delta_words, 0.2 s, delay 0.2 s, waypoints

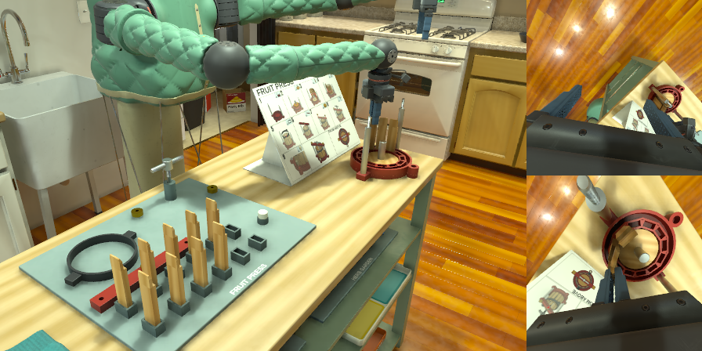R 354 479 1343, 0 100 1, 34 1 -94, 5. L 554 252 1601, 0 100 0, -16 0 -99, 110. Base. Camera 615, 0 45 89, 100 0 0

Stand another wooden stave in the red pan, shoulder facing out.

R down 3 tipaway 0 open 21 L near 1 cw 1 B500500500
